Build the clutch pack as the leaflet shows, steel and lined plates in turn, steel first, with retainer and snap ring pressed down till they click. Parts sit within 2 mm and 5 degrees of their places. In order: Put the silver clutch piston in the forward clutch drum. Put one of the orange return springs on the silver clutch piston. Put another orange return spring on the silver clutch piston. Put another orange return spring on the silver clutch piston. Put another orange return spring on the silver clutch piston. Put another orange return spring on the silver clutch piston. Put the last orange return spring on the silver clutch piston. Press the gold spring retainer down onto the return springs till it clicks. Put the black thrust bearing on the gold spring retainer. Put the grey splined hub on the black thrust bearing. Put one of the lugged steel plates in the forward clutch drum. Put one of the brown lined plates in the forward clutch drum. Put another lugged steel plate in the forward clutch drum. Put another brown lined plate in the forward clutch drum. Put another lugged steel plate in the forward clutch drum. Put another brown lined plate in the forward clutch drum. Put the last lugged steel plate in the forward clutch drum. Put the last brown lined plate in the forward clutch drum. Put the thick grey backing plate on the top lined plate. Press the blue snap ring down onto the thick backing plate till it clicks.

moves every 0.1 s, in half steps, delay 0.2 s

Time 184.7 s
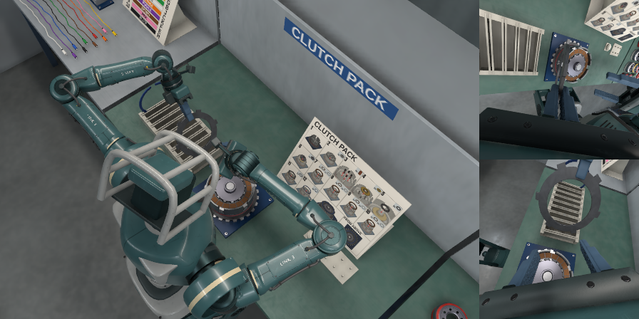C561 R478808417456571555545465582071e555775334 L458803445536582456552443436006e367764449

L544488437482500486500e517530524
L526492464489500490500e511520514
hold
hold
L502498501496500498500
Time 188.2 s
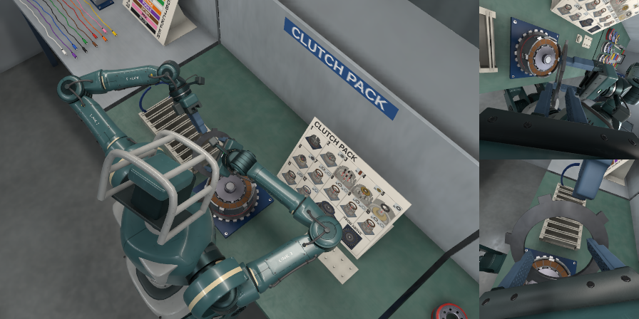C561 R475814421456572554546466582095e553777340 L464796437544572447545431444024e367765449

R518532482474518489500 L431526586522500518500
R519532481472520488500 L429528585522500518500
R519532481473520486500e481470519 L428530587522500518500
R517532480473518486500e481472519 L428530587524500519500
R518532478472518488500 L428528587523500521500
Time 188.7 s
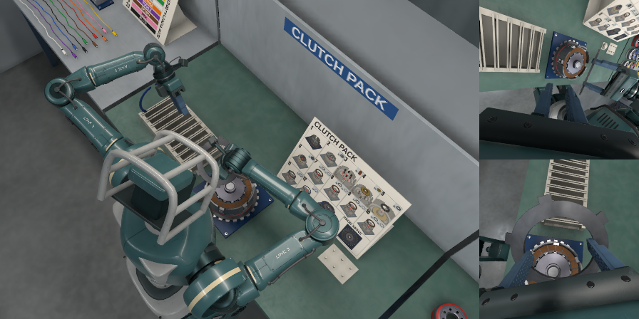C561 R479822417472587541556480580095e549771344 L446801458533586461554449433024e363759442

R520530479472520488500 L430528588521502520500
R517530480473520486500 L430528588522502518500
R517530480473518486500 L427528588524500519500
R515532479472518488500 L427526588524500519500
R517538480472518488500 L430526588524500519500
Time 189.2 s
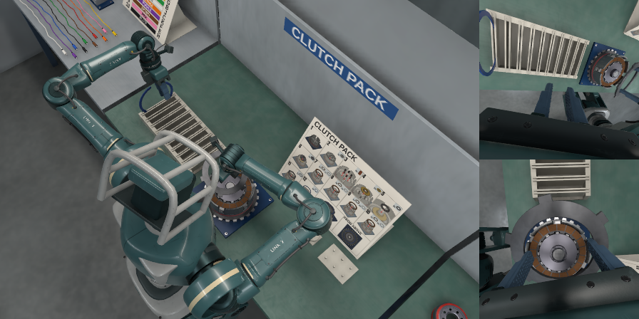C561 R484832412488597521568492573095e544768350 L427808481517596478560472425024e363757441

R513546484477516488500 L434534585522500518500
R508550488482514491500 L436546580520500517500
R504538493488508494500 L451556560516500513500
R502518496 L474560534510500507500
L491548513
